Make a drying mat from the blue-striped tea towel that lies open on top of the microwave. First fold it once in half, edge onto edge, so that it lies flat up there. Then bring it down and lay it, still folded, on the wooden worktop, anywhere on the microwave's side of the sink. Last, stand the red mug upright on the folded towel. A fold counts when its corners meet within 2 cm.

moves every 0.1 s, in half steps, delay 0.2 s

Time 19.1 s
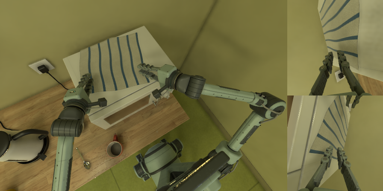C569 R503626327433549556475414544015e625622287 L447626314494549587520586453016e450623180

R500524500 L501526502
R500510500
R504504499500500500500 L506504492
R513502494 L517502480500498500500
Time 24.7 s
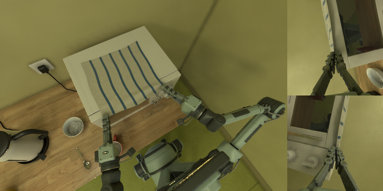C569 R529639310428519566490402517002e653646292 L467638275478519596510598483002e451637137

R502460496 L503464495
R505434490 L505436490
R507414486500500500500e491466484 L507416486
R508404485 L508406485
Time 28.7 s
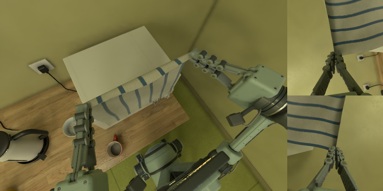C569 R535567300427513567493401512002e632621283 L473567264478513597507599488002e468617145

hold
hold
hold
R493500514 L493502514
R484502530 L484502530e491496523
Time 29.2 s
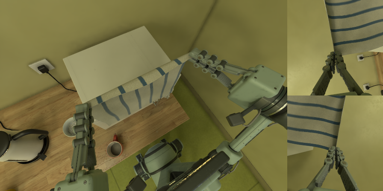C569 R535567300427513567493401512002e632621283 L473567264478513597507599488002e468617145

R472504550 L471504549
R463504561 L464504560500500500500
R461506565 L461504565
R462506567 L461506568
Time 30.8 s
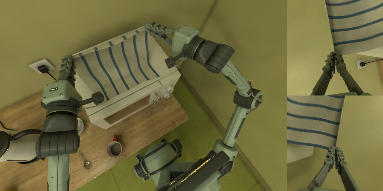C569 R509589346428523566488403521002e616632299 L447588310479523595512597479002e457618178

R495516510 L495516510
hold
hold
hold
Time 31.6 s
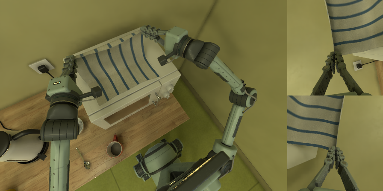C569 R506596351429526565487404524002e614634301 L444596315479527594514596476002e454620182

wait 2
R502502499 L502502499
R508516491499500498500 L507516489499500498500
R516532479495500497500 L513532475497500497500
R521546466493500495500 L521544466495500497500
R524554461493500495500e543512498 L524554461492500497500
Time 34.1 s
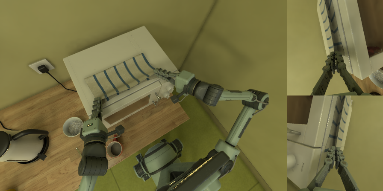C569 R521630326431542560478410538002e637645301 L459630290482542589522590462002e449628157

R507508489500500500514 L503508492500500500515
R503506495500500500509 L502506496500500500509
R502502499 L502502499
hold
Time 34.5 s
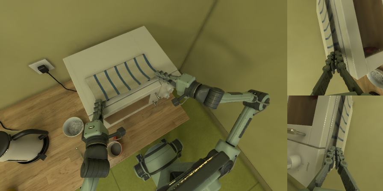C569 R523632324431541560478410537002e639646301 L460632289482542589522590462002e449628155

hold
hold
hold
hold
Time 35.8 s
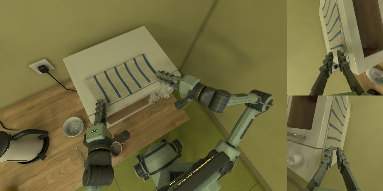C569 R522625320432543559477411539015e636641299 L464625287482543589522589461015e452625155

R482498516 L497496524
R495500504500500500500
hold
hold
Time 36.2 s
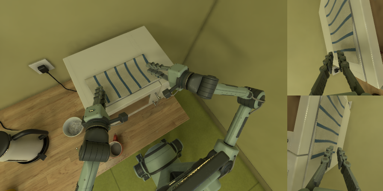C569 R513623327433548557474413543015e626638301 L463623298484548586525586456015e455620167

hold
R494510505 L497510508
R488520508 L495520515
R485530510 L494530521
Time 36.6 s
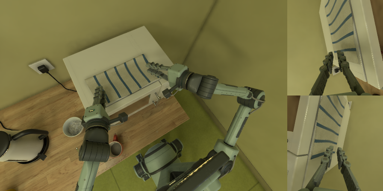C569 R513623327433548557475413543015e626638301 L463623298484547587525587457015e455620166

R487532509 L494532518e490506513
R492530507 L496532511
R497528503 L498528504
R500516500 L500516500
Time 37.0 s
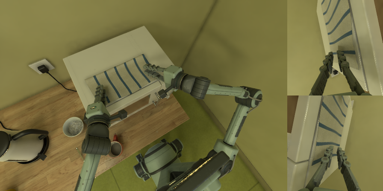C569 R510629329433548557475413543015e625640303 L461630302484548586525587457015e453621169

R503506497 L502504496
R508502488 L507502486
R515500474 L515502471
R521498463e521492487 L521500461
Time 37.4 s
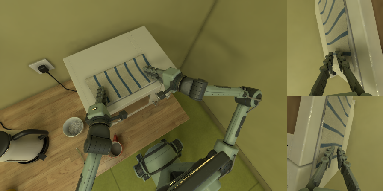C569 R510633329433548557475413543014e626642303 L462632302484547587525587457014e453621168

R523500459 L525498458
R521502463 L524500461
R516500470 L520502467
R510500484 L510502481
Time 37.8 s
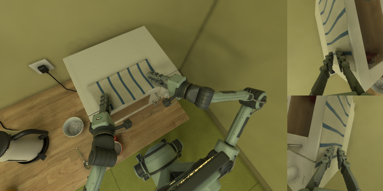C569 R515632321433547557475413543014e630641301 L466632293484547587525587457014e453622162

R503498495 L502498493
R502484499501500502500 L500484497500500500500
R509468495504500502509 L501468492503500503509
R533466477510500505500 L504464462510500505500
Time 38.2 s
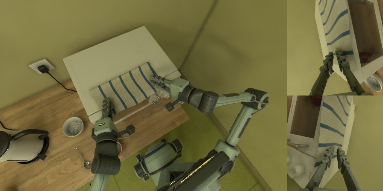C569 R516632318433547557475413543014e632640300 L468632290484547587525587457014e453623158

R557474459512500508521 L508474430514500507521e486536438
R572486446515500508500 L510488410515500508500e477556425
R575506443516500510520 L508506408516500510517e476570423
R559538458518500511500 L505536429519500513500e469580437
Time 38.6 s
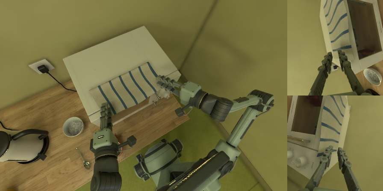C569 R525625311431540560479409536023e637640298 L470626279482540590521591464027e453627150

R536562477520500511500 L502562456520500514500e464584457
R515562493518500508500 L500564482516500510500
R504548499511500507500 L502548496511500507500
R502526499505500503500 L503524500
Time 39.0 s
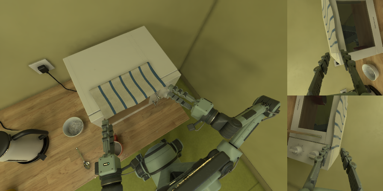C569 R537634303428524565488403522038e652650295 L471635265479524595512597478038e446644136

L500508500500500500500
hold
hold
hold
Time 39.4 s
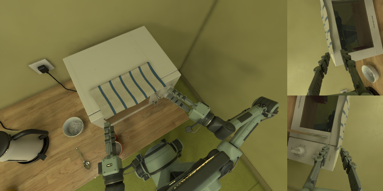C569 R537639303428519566490402518038e655654295 L471639265479520596510598482038e443650135

R492498509 L498500513
R483498520 L492498525
R479498528 L490500532
R480498525e488494505 L489498530
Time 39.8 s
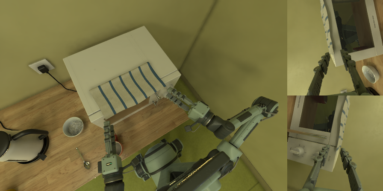C569 R536639304428520566490402518038e655654295 L470639267479520596511598482038e443649136

R481496524 L491496529
R483496520 L491498526
R489500515 L496498517
hold
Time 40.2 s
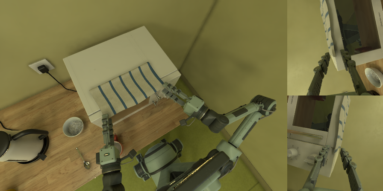C569 R531638310428520566490402518038e652653297 L468638274479520596511598482038e444643140

hold
R502500499500500500462 L500500500500500500462
R500500500
L500500500
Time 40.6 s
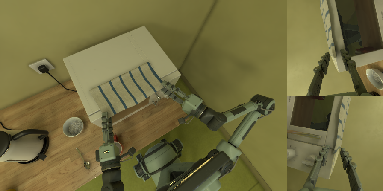C569 R530638311428520566490402518038e651653297 L468638275479520596511598482038e445642141

hold
hold
hold
hold
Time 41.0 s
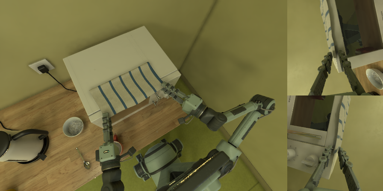C569 R530638311428520566490402518016e651653297 L468638275479520596511598482015e445642141

hold
hold
hold
hold
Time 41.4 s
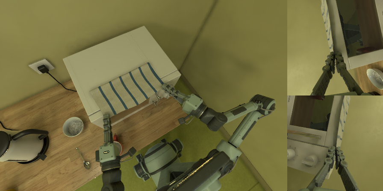C569 R530638311428519566490402518002e651653297 L468638275479519596510598483002e445642141

R503486495496500498500 L502488496496500498500
R509464489493500495500 L507466489493500495500
R517434483492500494500 L514436483490498495500
R523418475489500493500 L520418475486498493500
R532416467481502490500e483446477 L531416466481500490500e532458504
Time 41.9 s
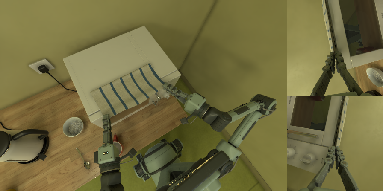C569 R532632310428523565487403521002e650651297 L469633273479523595512597479002e446640140

R537426460475502487500e482444473 L536424459477500485500e532458510
R540448458473502484500 L539448459473500484500e534456513
R541478465470500484500 L543478464470500484500e531462515
R533530480470500484500 L536532480470500484500
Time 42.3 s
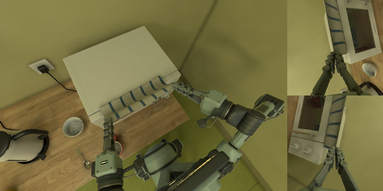C569 R539615302431539560479409536002e647640292 L476615265482539590521591464002e454630141

R525576495473500484500 L525578495473500484500
R515600508477500485500 L514602507477498485500
R510604512480500489500e525540513 L509606511480500489500
R508600512482500489500e522538510 L506602513481500490500
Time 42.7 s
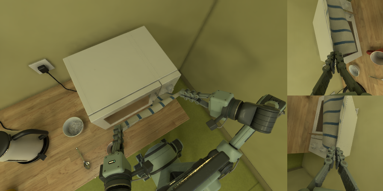C569 R546624298437559550469422554002e646639292 L483624262488559580531579446002e458625144

R503594513482500489500e516536510 L502594514482500489500
R500582518487500490500e513532510 L499582517487500490500
R497572518490500495500 L497572518490500495500
R496568520492500497500 L494566518492500497500
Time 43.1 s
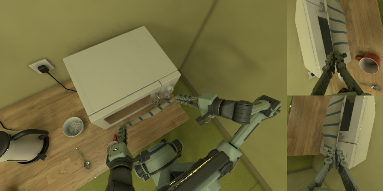C569 R547646301442570541463432563002e651648294 L484646265493570571537568437002e455627146

R493564522493500495500 L493564519493500495500
R493556519493500495500 L492558518495500497500e486506520
R495544515 L493544514496500498500
R499524508499500498500 L498522507
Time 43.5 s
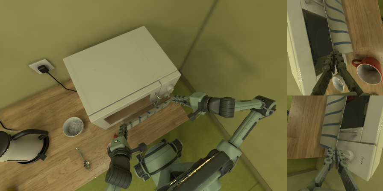C569 R545661306444574537461437567002e653655296 L483661269495574567539563433002e452627150

hold
hold
hold
hold
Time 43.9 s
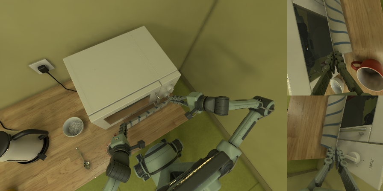C569 R545665307445575536460438568002e654657297 L482665271496575566540562432002e451627153

hold
hold
hold
R500500500
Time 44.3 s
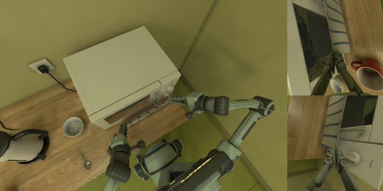C569 R545665307445575536460438568002e654657297 L482665271496575566540562432002e451627153

hold
hold
R502516496496500498500 L502516496496500498500
R505532490495500497500 L505532490495500497500
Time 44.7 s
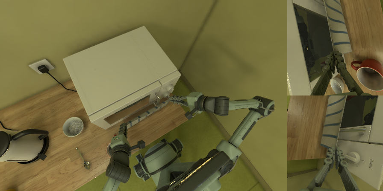C569 R545665307445575536460438568002e654657297 L482665271496575566540562432002e451627153

R511544482495500497500 L511546482493500495500
R516550473492500497500 L516552473490500495500
R520550467488500492500 L520550467489500493500
R521548466485500489500e512506492 L518546466485500492500
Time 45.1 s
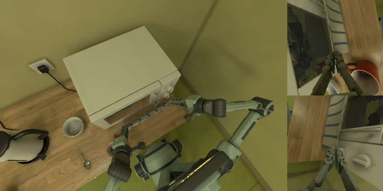C569 R547673304446577533459441570002e655660297 L484673268498578563541558430002e450628152

R520544465485500492500 L518544463485500492500
R521542463486500493500 L523542462485500492500
R523542462487500490500 L523540462486500493500
R523542462487500490500 L521542463486500493500
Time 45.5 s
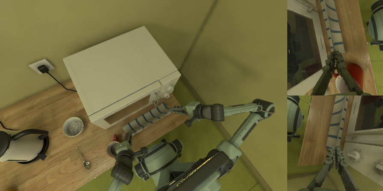C569 R551683296451583525456451576002e659663295 L489683260502584555544548425002e449631151

R521542463486500493500 L521542463488500492500
R520540465486500493500 L521542463488500492500
R518534469489500493500 L517536467489500493500
R515528474492500494500 L513528475490502495500
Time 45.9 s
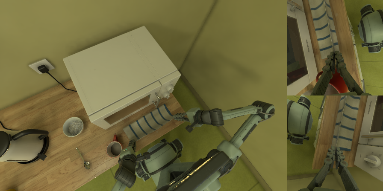C569 R556693288456588517454461580002e662666294 L494693252507588547547539421002e447633149

R508516485495500497500 L508516485
L503506495496500498500
R500500500499500498500
hold
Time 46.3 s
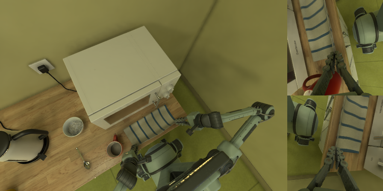C569 R559698283459590512453467582002e663668293 L496698247510590542547533418002e446635148

L498498501
hold
L500500500
R500500500500500500514 L500500500500500500515
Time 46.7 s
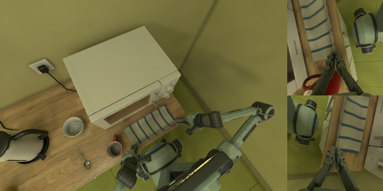C569 R559698283459590512453468582002e663668293 L496697247510590541548532418002e446634149

L500500500500500500514
hold
hold
hold
hold
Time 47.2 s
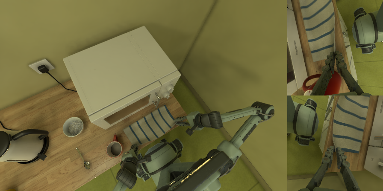C569 R559698283459590512453468582016e663668293 L496697247510590542548532418008e446634149

R500496500 L500498500
R503484497499500498500 L503486495
R506472492 L505472490497500500500
R507462489496500498500 L505460488496500498500
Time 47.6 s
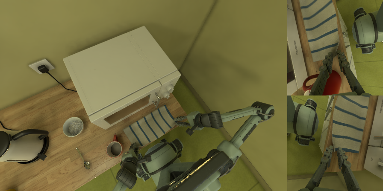C569 R559697283459591512453468582017e663668293 L496697247510590541548532418017e446634149

R508456491495500497517e493478498 L502454490496498495519e500500494
R510444499e495476497 L496444495496486493500e502498493
R512434508500500500537e495478497 L487432498498476489540e510496487
R516426515 L479426500498468486540e513496481
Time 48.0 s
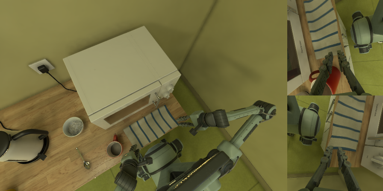C569 R560688281461591510452471583017e662664293 L497688245511591539550529418017e447634147

R520420520500500500540 L469426500500464484540
R522428523500500500540 L460444500498464483539
R525442526500500500540 L452466499498464483540
R526450528500500500540 L443486498497464481528
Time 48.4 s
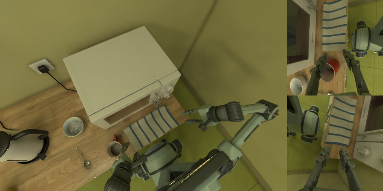C569 R564671285460591509452471583039e660660293 L491671245512590542571522433059e450634143

R529454528502500499540 L439496497496464483529
R529460528502500499535 L439500497497466484500
R526464528500500500529 L442504497495468485514
R521472521 L455504499498474489500
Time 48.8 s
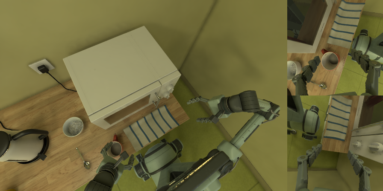C569 R571660291460591509452471583094e660658292 L479668244513589543589508455108e448638140

R516480515502502499500e500490494 L469502500499484493500
R508490509 L483502499497492497500
hold
hold
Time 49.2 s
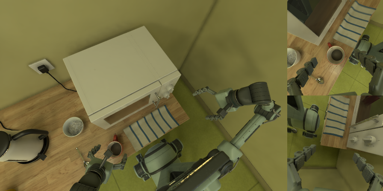C569 R575654295460591509452471583116e660658292 L470669244514589544595500470116e446643138

hold
hold
L500514500
L500530500
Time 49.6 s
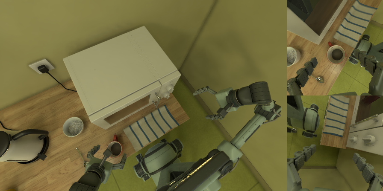C569 R575654296461591510452471583116e660657292 L469669243513589543596500471116e446642138

L499542498
L499548498
L500552500
L500552500
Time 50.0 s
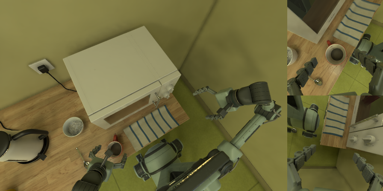C569 R575654296461591510452471583116e660657292 L469676243513589543596500471116e445645137

L500544500
L500534500
L500518500
hold
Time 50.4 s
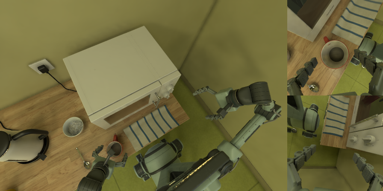C569 R575654296461591510452471583116e660657292 L469687243513589543596500471116e442651136

hold
L500500500500500500460
L500500500500500500460
L500500500500500500460
hold
L500500500500500500460
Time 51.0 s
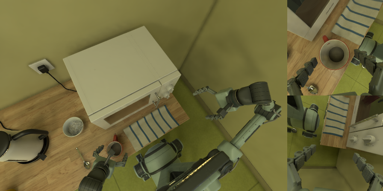C569 R575654296461591510452471583116e660657292 L469688243513589543596500471116e441653136

L500500500500500500460
L500500500500500500469
hold
hold
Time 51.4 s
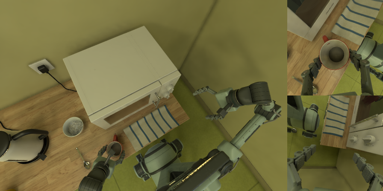C569 R575654296461591510452471583116e660657292 L469688243513589543596500471078e441653136

hold
L500498500
L500482500e500496503
L504464502
L528458518
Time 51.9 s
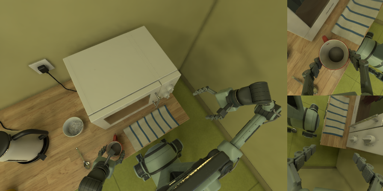C569 R575654296461591510452471583116e660657292 L469688243513589543596500471077e441653136

L556462534
L576476546
L585490551
L588498554
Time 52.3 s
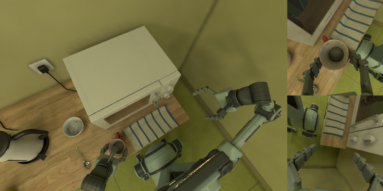C569 R575654295461591510452471583116e660657292 L475681247513590543596500471077e445641140

L588498554
L588498554e533444572
L588498554e515464585
L585500553e504480591
